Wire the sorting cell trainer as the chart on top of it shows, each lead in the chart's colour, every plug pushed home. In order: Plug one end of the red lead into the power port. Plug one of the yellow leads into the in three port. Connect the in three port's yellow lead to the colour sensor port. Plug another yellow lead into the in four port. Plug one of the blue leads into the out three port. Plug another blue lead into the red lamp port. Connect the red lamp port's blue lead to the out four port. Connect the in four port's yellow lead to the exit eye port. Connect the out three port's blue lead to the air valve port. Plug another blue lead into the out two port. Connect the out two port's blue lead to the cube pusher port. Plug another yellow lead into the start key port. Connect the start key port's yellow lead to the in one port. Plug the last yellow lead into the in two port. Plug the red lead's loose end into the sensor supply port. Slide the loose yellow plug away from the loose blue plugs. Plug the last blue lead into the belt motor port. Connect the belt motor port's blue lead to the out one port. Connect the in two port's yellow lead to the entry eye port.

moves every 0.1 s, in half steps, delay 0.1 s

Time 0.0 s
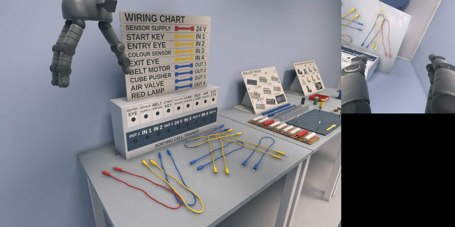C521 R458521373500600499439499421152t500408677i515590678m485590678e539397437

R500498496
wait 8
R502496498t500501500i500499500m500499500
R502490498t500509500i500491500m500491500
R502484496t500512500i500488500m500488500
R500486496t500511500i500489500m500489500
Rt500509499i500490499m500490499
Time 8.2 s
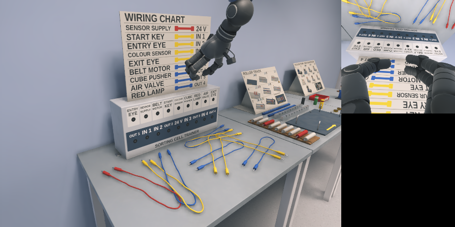C521 R530537446464579550419500442032t500472659i515526660m485526660e641428464

hold
R500498496
R493500493
R483508488t500505500i500495500m500495500
R468522479498498500500
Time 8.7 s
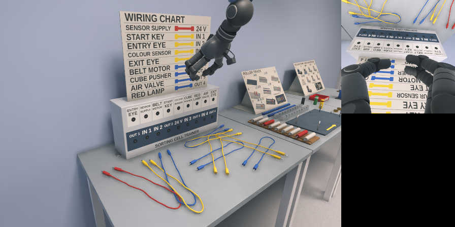C521 R530537446464579550419500442032t500472659i515526660m485526660e638428464

R451538470496496498500t500505500i500495500m500495500
R436554462493494495500t500503500i500495500m500495500
R426564457489490493500t500496500i500504500m500504500e424532501
R422568455485486491500e432532498
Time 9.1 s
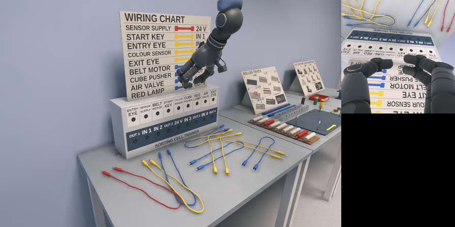C521 R518547440465582546421500439021t500477659i515520660m485520660e621432464

R422568455483482489500i500506500m500506500
R422568455483480488500
R422570455483480488500
R420570457483480488500e427542489
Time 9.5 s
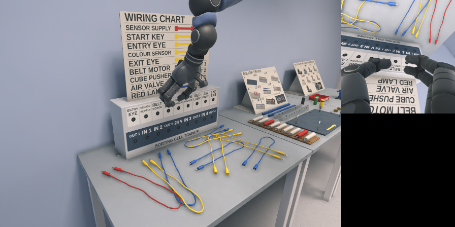C521 R502563430468589532428500430031t500472659i515526660m485526660e604440463

R420570457483482488500e420536483
R420568455485482487500
R420570455485480485500
R418568457485480485500
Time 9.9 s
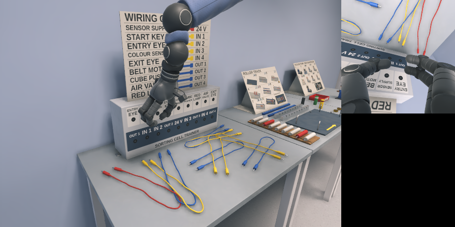C521 R485578421474595518438498422032t500472659i515526660m485526660e585448457

R418570457485482485500e406548460
R420570455487482485500e397544451
R420568461489482485500
R425570475489482485500
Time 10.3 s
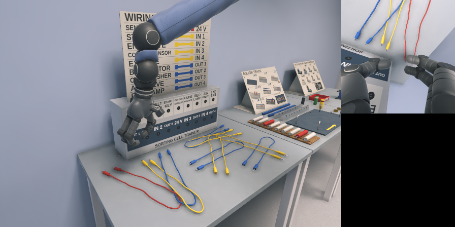C521 R468594412485599505449497414032t500472659i515526660m485526660e564457447

R435564492489482485500
R450558507491486487500
R465548511495490490500
R481530512497494494500
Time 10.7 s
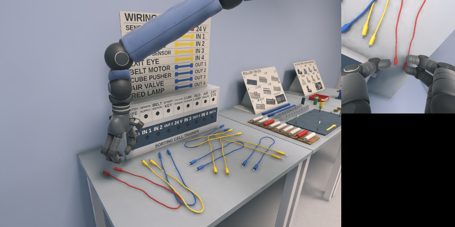C521 R455608411496600496459495409032t500472659i515526660m485526660e549466436

R493518507500496498500
R498506502
R500500500
hold
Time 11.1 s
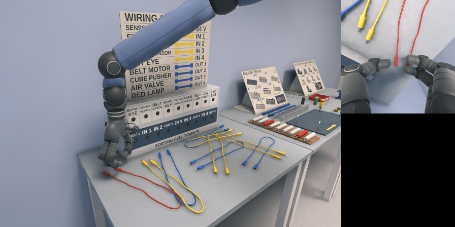C521 R454612412498600495461495408032t500472659i515526660m485526660e547468435

R498498498
hold
hold
hold
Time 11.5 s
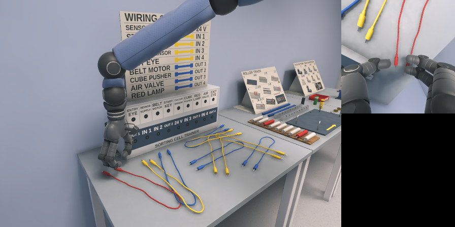C521 R453612412498600495461495408032t500472659i515526660m485526660e547468434

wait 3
R500496498
hold
hold
R502498498t500502500i500499500m500499500
R502504498502500498500t500507500i500495500m500495500
R504514498504502498500t500506500e485506485
R506524495506502497500i500495500m500495500e484514483
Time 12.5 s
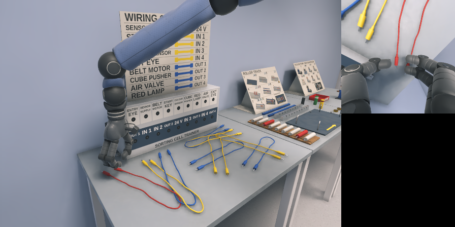C521 R453613412498600496461496408026t500476659i515524660m485524660e546469433

R506532495506504497500t500502500i500495500m500495500e484522481
R506534495506504497500t500502500i500495500m500495500e484530481
R504528498t500502500
R502522498t500499499i500499499m500499499
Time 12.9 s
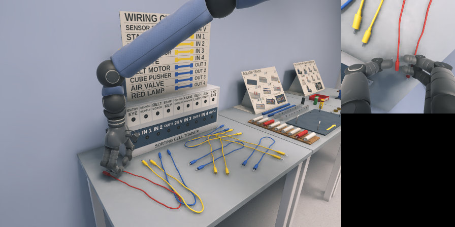C521 R454620412500600500458500409017t500479659i515518660m485518660e543473431

R500516498t500502499i500497499m500497499
R502512496t500500499i500499500m500499500
R502508496t500502499i500498499m500498499
Rt500501501i500501501m500501501
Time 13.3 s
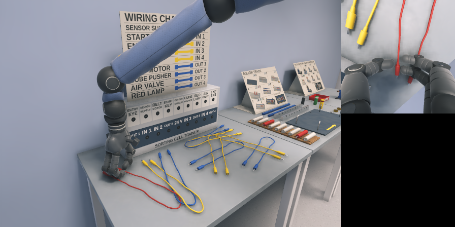C521 R455624412500600500459500409014t500480658i515516660m485516660e543475430

hold
Rt500503501i500497501m500497501
Rt500505501i500496501m500496501
Rt500505500i500495500m500495500
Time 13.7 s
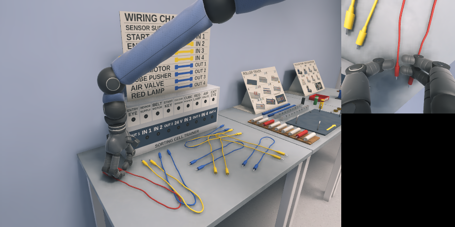C521 R455624412500600500459500409010t500482658i515515660m485515660e543475430

Rt500504500i500495500m500495500
Rt500501500i500495500m500495500
Rt500499500i500495500m500501500
Ri500495500m500501500
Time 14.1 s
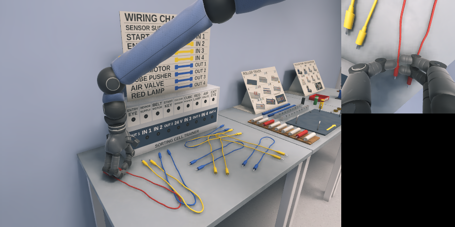C521 R454624412500600500459500409002t500486659i515510660m485511660e543475430

R502502500i500495500
Ri500495500
Rt500502499i500499499m500498499
Rt500504499i500499499m500497499
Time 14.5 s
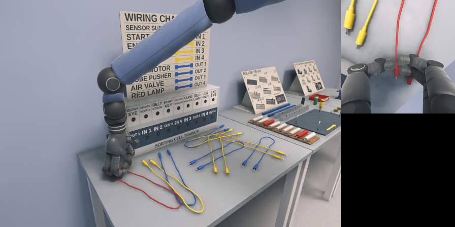C521 R454624412500600500459500409002t500484659i515505660m485513660e543475430

hold
Rt500504499
Rm500497499
Ri500498499
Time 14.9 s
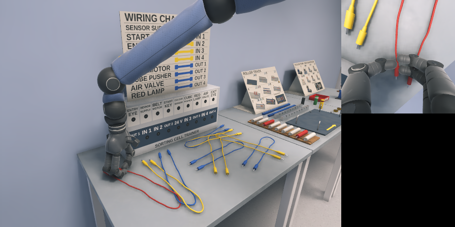C521 R455624412500600500459500409000t500486658i515506660m485512660e543475430

hold
hold
R502496498
R502488496
R503474494
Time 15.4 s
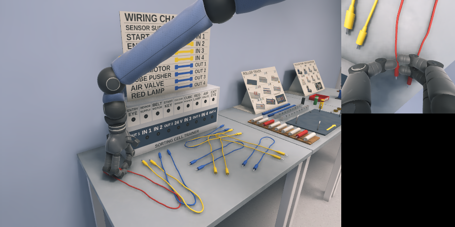C521 R455624412500600500459500409000t500486659i515506660m485512660e543475430

R505460491
R515444487m500497499
R527434484500502500500e516460523
R546436494500506500500
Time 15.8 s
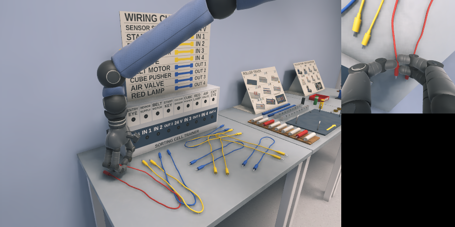C521 R457615411499600500458500409000t500486659i515506660m485512660e547468435

R563446508500510500500
R583464533500514500500
R593478550500516500500e583486555
R598488561500518500500e587488552
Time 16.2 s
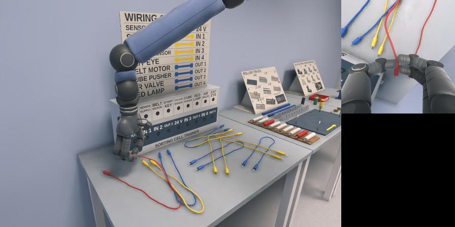C521 R471605415499600501451500413000t500486659i515506660m485512660e562461446

R600492565500518500500e597492551
R600492563500520500500e601496547
R602492565500520500500e602494543
R600490565502520500500e606492539
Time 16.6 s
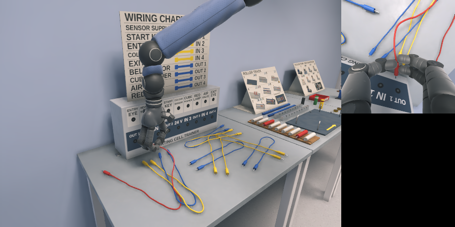C521 R491604429498600501440500420000t500486659i515506660m485512660e584459456

R600492565502518500500e603496533
R598492565502518500500e605496529
R594492566500520502500e599494523
R574494566500520502500
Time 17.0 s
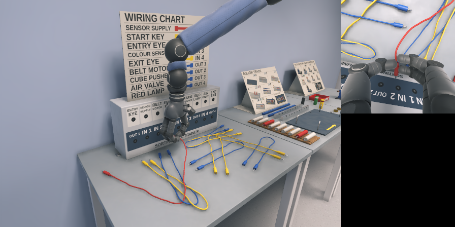C521 R512603443497600503429500429000t500486659i515506660m485512660e606457463

R552496562502518500500
R525504552502514498500
R505508538502510500500
R498510522
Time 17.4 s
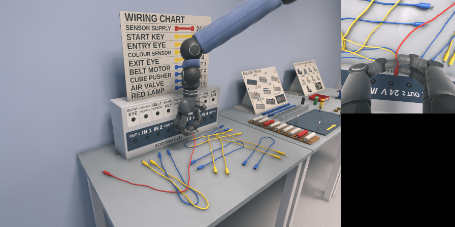C521 R521603456497600503421500438000t500486659i515506660m485512660e614458464

R499508508
R498502500
hold
hold
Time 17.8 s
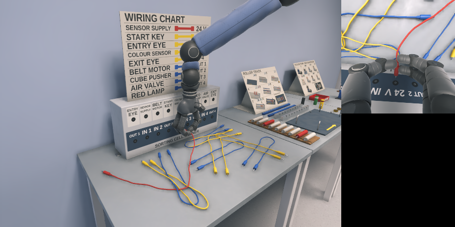C521 R521605458497600504421500439000t500486659i515506660m485512660e614458464

hold
hold
R498498496500502500500
hold
hold
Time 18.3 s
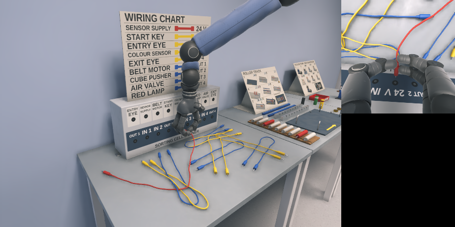C521 R521605458497600504420500440000t500486659i515506660m485512660e613459464

hold
R500496500
R496496504500498500500
R495496507
R495496507502498502500
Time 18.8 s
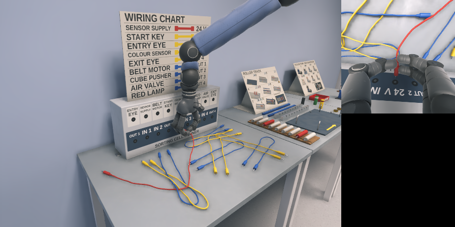C521 R520605459497600504421500439000t500486659i515506660m485512660e613459464

R495496507502498502500e492500499
R495496509e490496499
R495496507500498500500e492500499
R495500507
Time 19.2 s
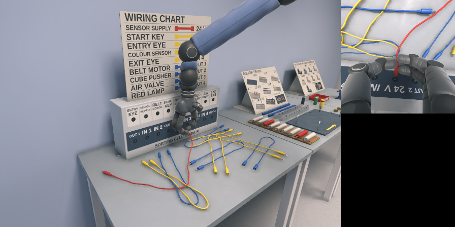C521 R519605461496600504421500438000t500486659i515506660m485512660e612458464

R495502507
R496502504
R496496504
R495494507
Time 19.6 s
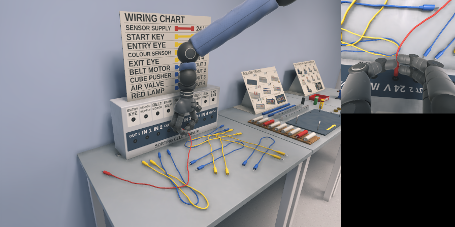C521 R518606463497600504422500438000t500486659i515506660m485511660e611458464

R493494509t500503498
hold
R494496505
hold
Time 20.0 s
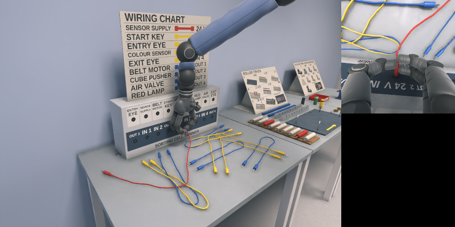C521 R517606464497600504421500438000t500487658i515506660m485512660e610458464

hold
R498494502
hold
hold
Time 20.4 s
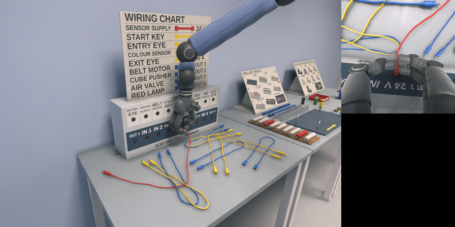C521 R517606464497600504421500438000t500487658i515506660m485512660e610458464

hold
R496494504
R493494507
R491494511
R489496513i500497499
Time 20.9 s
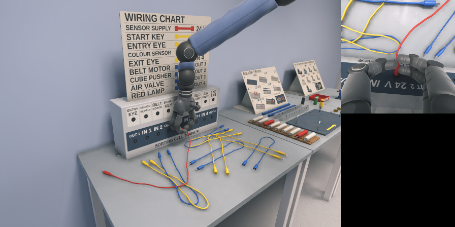C521 R517606465497600504421500438000t500486658i515506660m485512660e610459464

R489496513t500504498m500496498
Ri500497498
R493494507t500505498i500496498
Rm500495498
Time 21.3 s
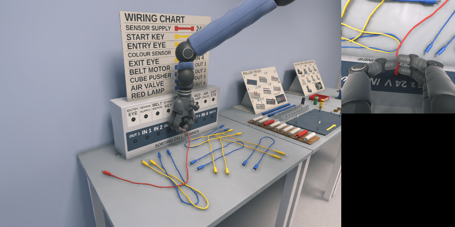C521 R516606465497600504421500438000t500486658i515506660m485512660e609459463

Rt500506497i500496498
hold
R494496505t500503497i500500498m500497498
Rt500498499i500506499m500502499
R496496502t500495500i500511500m500505500
R496494500t500495501i500511501m500506501
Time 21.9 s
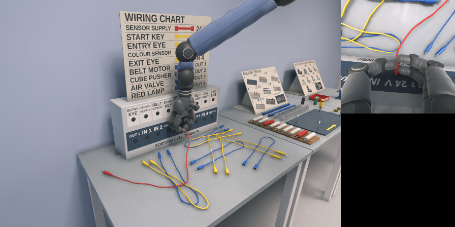C521 R516606466496600504421500438003t500485658i515509659m485512660e609459463

R500494496t500495501i500508501m500505501
R503488494i500503501m500502500
R507478489500502500500
R511470487500508500500t500501500
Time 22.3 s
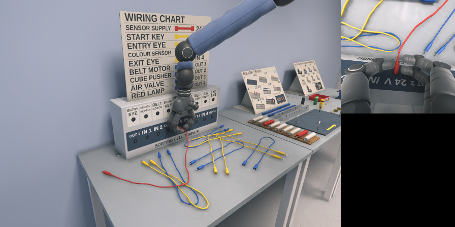C521 R516605466496600504421500438015t500480659i515518660m485517660e611458464

R525466484500520500500
R541468482500530500500t500497500i500504500m500504500e541490506
R563476486498544500500t500491500i500509500m500509500e557492507
R580486495498554500500
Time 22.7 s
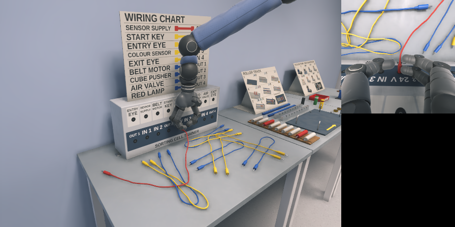C521 R522599463497600505412499452017t500479659i515519660m485519660e620455465

R591496510496558500500
R598508519496558500500
R603510529498560500500
R601512529498560502500e590512494
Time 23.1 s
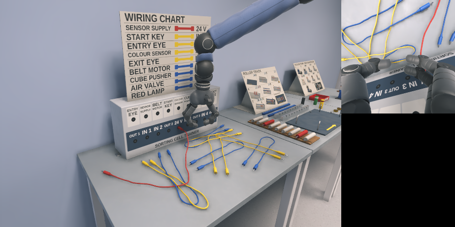C521 R542599466498600504400498492032t500472659i515527661m485526660e639458465

R601512527498560502500e590504492
R603512525498560502500
R603510527498560502500
R601510527498558502500
